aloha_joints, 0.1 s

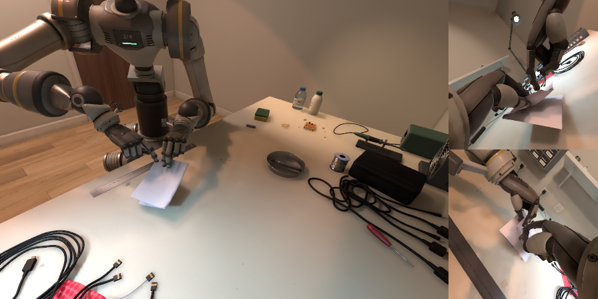R joints 98 31 -90 110 -130 42 -152, 603 73 823, 8 15 -99, 47 86 17, 0, tips 27 66 80, 24 92 101, 5 34 54, -8 32 49, -18 31 46. L joints 19 16 -6 128 13 -41 2, 626 158 826, 60 -14 -79, -76 19 -62, 0, tips 12 -34 106, 21 -41 105, 6 -42 106, -9 -36 47, -18 -36 43. Torso joints 147. Camera 1106 242 1202, -82 13 -56, 10 99 7
[0.337, 0.273, -0.098, 2.228, 0.231, -0.715, 0.042, 0.00, 0.012, -0.034, 0.106, 0.021, -0.041, 0.105, 0.006, -0.042, 0.106, -0.009, -0.036, 0.047, -0.018, -0.036, 0.043, 1.704, 0.535, -1.575, 1.912, -2.272, 0.738, -2.658, 0.00, 0.027, 0.066, 0.080, 0.024, 0.092, 0.101, 0.005, 0.034, 0.054, -0.008, 0.032, 0.049, -0.018, 0.031, 0.046, 0.147]

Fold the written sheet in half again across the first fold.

[0.337, 0.273, -0.099, 2.227, 0.232, -0.714, 0.042, 0.00, 0.014, -0.050, 0.101, 0.018, -0.034, 0.102, 0.005, -0.035, 0.103, -0.009, -0.036, 0.047, -0.018, -0.036, 0.043, 1.677, 0.525, -1.574, 1.927, -2.325, 0.750, -2.625, 0.00, 0.028, 0.066, 0.080, 0.024, 0.092, 0.102, 0.004, 0.034, 0.054, -0.008, 0.032, 0.049, -0.018, 0.031, 0.046, 0.147]
